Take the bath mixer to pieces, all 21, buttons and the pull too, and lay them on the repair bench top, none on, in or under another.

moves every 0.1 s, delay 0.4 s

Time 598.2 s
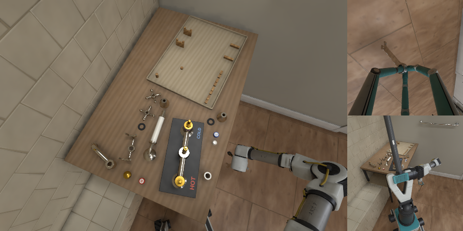C570 R619790274539592507591460513000t500496699i504503700m496503699e644653246

R488454492502535507500
R488453492502536506500
R488453492502538504500
R487453493502539503500
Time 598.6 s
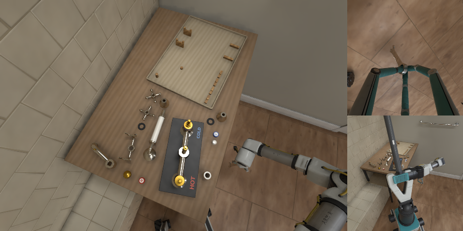C570 R614776271529596495594471480000t500496699i504503700m496503699e652647237

R487453493501539502500
R486453493501540501500
R486452494500540500500
R486452494500540500500
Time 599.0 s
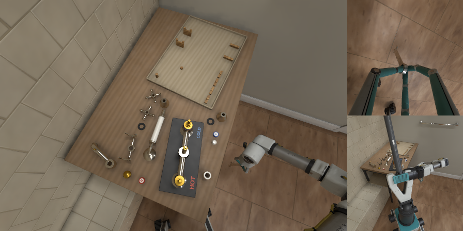C570 R609761268518598487579478442000t500496699i504503700m496503700e657643228

R486452495500540500500
R486452495500540500500
R486453495499541500500
R486453496499540500500e504499486
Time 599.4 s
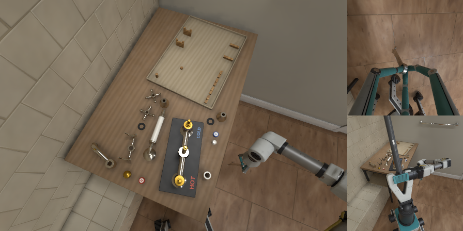C570 R604746265510598482545480413000t500496699i504503700m496503700e660641222

R487453496499540500500e504500486
R486452497500539500500e504501488
R486452497500538500500e504500488
R486452497500537500500e504500490
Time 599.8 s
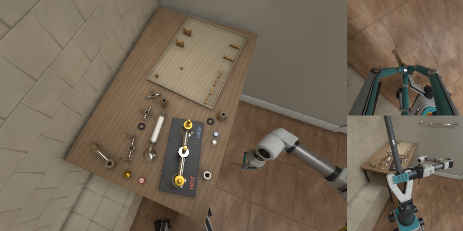C570 R599730264500598480501480402000t500496699i504503700m496503700e662639217

R487453497500535500500e503500492
R487454498500534500500e501500495
R487456498500533500500e501500497
R488460498499532500500
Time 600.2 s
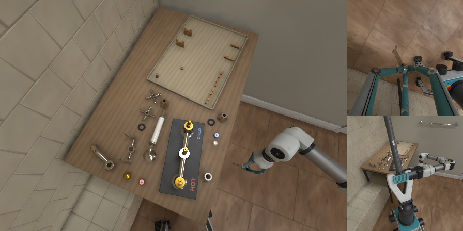C570 R594714262491598482458480411000t500496699i504503700m496503700e663638211

R489464499499530501500
R491467498500527500500
R491471499500525500500
R493475499500523500500
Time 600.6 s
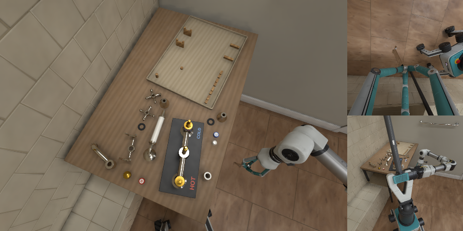C570 R589700263485598487427480434000t500496699i504503700m496503700e664639210

R494480499500521500500
R495484499500518500500
R496489499500514500500
hold
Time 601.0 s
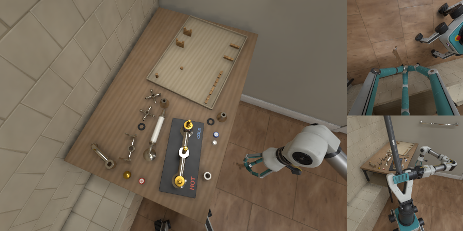C570 R586690263481598492411480460000t500496699i504503700m496503700e664638210

R499496499
hold
hold
hold
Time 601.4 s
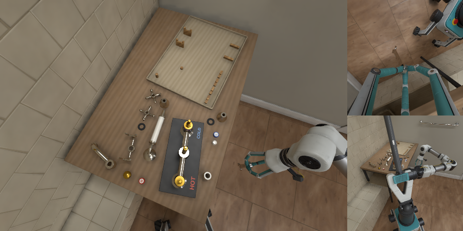C570 R584685263480598496404479479000t500496699i504503700m496503700e664638210

hold
hold
R499498499
R498499499
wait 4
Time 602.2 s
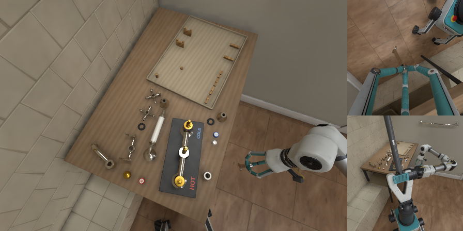C570 R584685263480598496404479480000t500496699i504503700m496503700e664638210

R500495499
R500491498e501493498
R500486498501500500500e501486497
R499481498e501479495
R499477498e501474496
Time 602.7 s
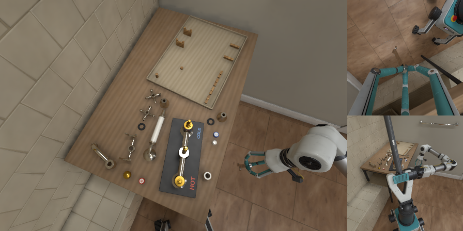C570 R584685263480598496404479480000t500496699i504503700m496503700e664638210

R499474499e501472498
R499469499501500500500e501471499
R499464498e501470499
R500465499e501469498
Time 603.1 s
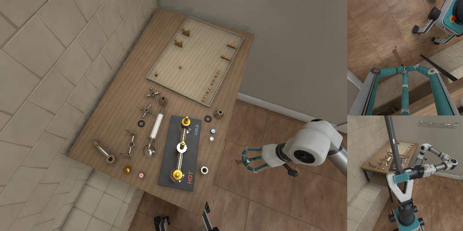C570 R582687270479598497404479480000t500496699i504503700m496503700e662639216

R500466499e500468499
R500469499e500469498
R499468499e500470498
R499469499e500470498
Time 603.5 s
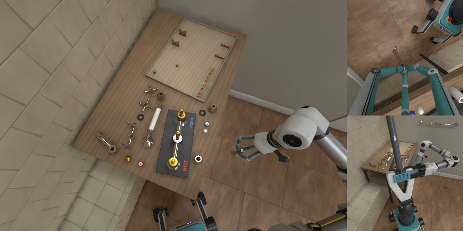C570 R578689282479598497404479480000t500496699i504503700m496503700e658643228

R499469499e500471498
R499469499e500472498
R499470499e500473498
R499472499e500474498
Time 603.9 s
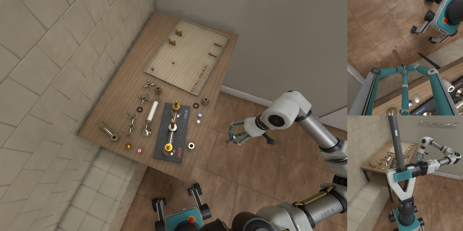C570 R572693300479598497404479480000t500496699i504503700m496503700e652646246

R499473498e500476497
R499475499e500478497
R499476499e499480498
R499478499e499481498
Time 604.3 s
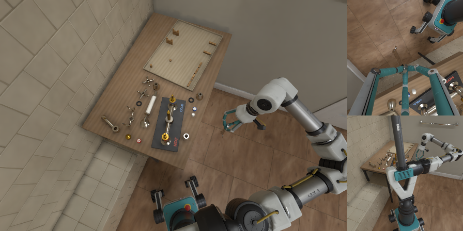C570 R567696315479598497404479480000t500496699i504503700m496503700e647649260

R500478499e499482497
R500478499e499482498
R499478499e499482498
R499478499e499481498
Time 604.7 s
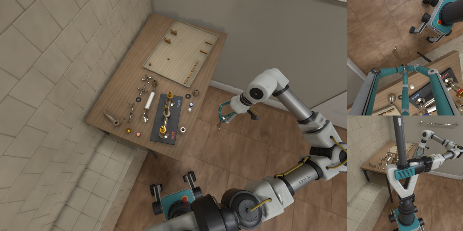C570 R564697325479598497404479480000t500496699i504503700m496503700e643650270

R499476499e499480498
R499476498e499479497
R499474499e499477498
R499474499e499477498
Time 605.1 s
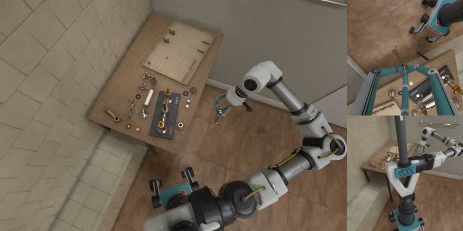C570 R561699335479598497404479480000t500496699i504503700m496503700e640652279

R499475499e499479498
R499478499e499481498
R499478499e499481498
R500477499e499480498
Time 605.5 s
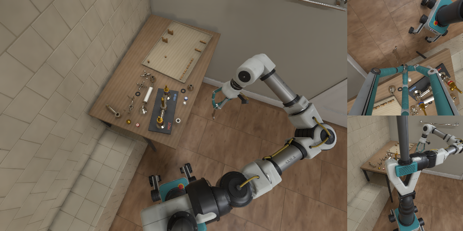C569 R558700344479598497404479480000t500496699i504503700m496503700e636654289

R499478499e499481498
R499478499e499481498
R499478499e498480499
R499475499e498478499
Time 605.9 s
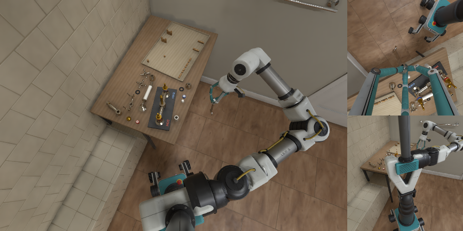C570 R555700352479598497404479480000t500496699i504503700m496503700e633654296

R499473499500500499500e498478499
R499472498e498476499
R499472499e498475499
R499472499499501500500e499474498
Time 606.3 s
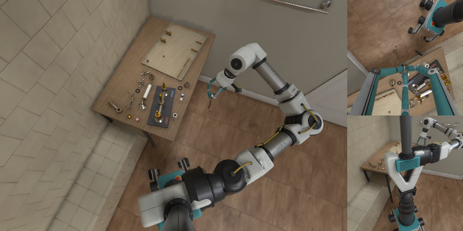C570 R553701359479598497404479480000t500496699i504503700m496503700e630656303

R499474499e500475497
R499478499e500477497
R499482499e500483498
R499487499e500490498
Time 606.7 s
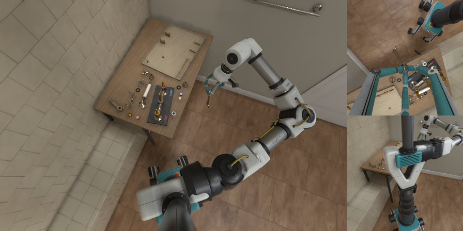C569 R551702365480598497404480480000t500496699i504503700m496503700e628658309

R499491499
hold
hold
hold
